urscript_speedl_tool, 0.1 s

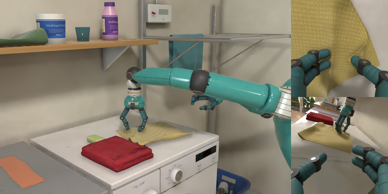R 257 382 1473, -84 17 -52, -54 -33 77, 45, tips 0 -32 145, 12 30 146, -12 30 146. L -52 440 1301, -2 100 1, -99 -2 13, 36, tips 0 29 145, 12 -25 146, -12 -24 146. Camera 1317, 0 23 97, 100 0 0

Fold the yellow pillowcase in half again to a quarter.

speedl(in_tool([0.000, 0.000, 0.000, 0.00, 0.00, 0.00]), a=5) # right
rq_move(163) # right
set_thumb([0.000, 0.000, 0.000]) # right
set_index([0.000, 0.000, 0.000]) # right
set_middle([0.000, 0.000, 0.000]) # right
speedl(in_tool([0.001, 0.011, -0.084, -0.24, -0.13, 0.16]), a=5) # left
rq_move(168) # left
set_thumb([0.000, 0.030, 0.009]) # left
set_index([0.000, -0.063, 0.009]) # left
set_middle([0.000, -0.066, 0.013]) # left
